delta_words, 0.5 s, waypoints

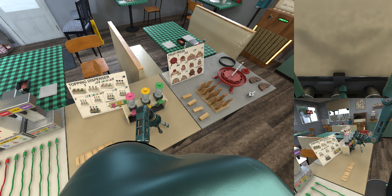R 46 820 314, 0 100 0, -100 0 7, 148, tips 0 -109 135, 94 54 138, -94 54 138. Base. Head -25 55. Camera 847, 0 82 57, 100 0 0

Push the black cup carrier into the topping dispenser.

R right 16 up 1 near 31 tipnear 1 tipright 1t500500500i500501500m500500500 B500500500
